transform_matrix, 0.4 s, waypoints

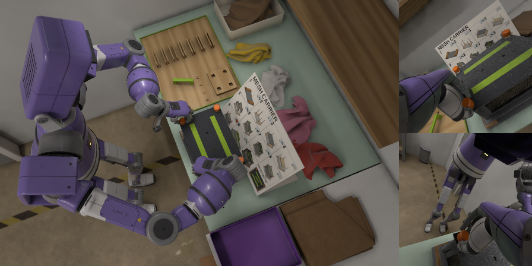R 433 -121 187, 0 0 -100, -88 48 0, 22, tips 15 27 125, 24 64 125, 6 64 125, -10 40 66. L 364 109 188, 0 0 -100, -96 -29 0, 20, tips 15 -28 125, 24 -63 126, 6 -64 126, -10 -40 66. Base. Camera 454 -413 1414, -2 35 -94, 100 -8 -5
right matrix: -0.477 -0.879 0.001 0.433 -0.879 0.477 -0.004 -0.121 0.003 -0.002 -1.000 0.187; gripper: 0.022; thumb: 0.015 0.027 0.125; index: 0.024 0.064 0.125; middle: 0.006 0.064 0.125; ring: -0.010 0.040 0.066
left matrix: 0.286 -0.958 0.000 0.364 -0.958 -0.286 -0.002 0.109 0.002 0.001 -1.000 0.188; gripper: 0.020; thumb: 0.015 -0.028 0.125; index: 0.024 -0.063 0.126; middle: 0.006 -0.064 0.126; ring: -0.010 -0.040 0.066
base: 0.000 0.000 0.000

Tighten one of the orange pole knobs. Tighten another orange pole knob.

right matrix: -0.712 -0.702 0.000 0.432 -0.702 0.712 -0.003 -0.121 0.002 -0.002 -1.000 0.186; gripper: 0.004; thumb: 0.016 0.042 0.121; index: 0.023 0.056 0.123; middle: 0.006 0.058 0.123; ring: -0.010 0.040 0.061
left matrix: 0.002 -1.000 -0.001 0.364 -1.000 -0.002 0.000 0.110 0.000 0.001 -1.000 0.188; gripper: 0.003; thumb: 0.017 -0.049 0.120; index: 0.023 -0.055 0.123; middle: 0.006 -0.055 0.123; ring: -0.010 -0.040 0.061
base: -0.001 0.000 0.000
